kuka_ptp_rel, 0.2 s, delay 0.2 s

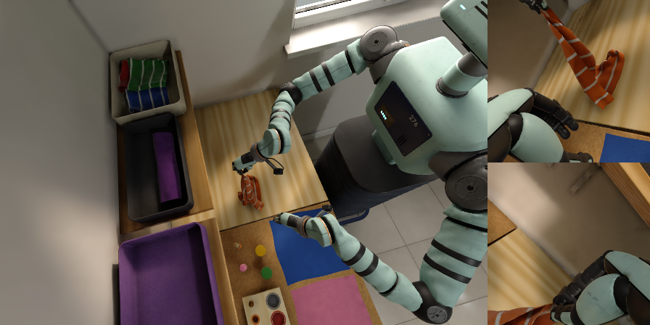R joints 57 18 -41 94 49 -115 96, 563 -34 223, 14 -1 -99, 99 -8 14, 0, tips 11 29 105, 17 41 105, 4 40 106. L joints 35 53 -40 117 68 -75 44, 449 165 139, 0 0 -100, -82 58 0, 28, tips 13 -19 105, 18 -59 105, 3 -59 105. Torso joints 299. Base. Camera 575 251 955, -4 -40 -92, -97 24 -7

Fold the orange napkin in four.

R: PTP_REL {A1 -1.37, A2 2.28, A3 -0.63, A4 -0.42, A5 -1.28, A6 5.03, A7 -3.07}
R: GRIP(0.2)
L: GRIP(27.8)
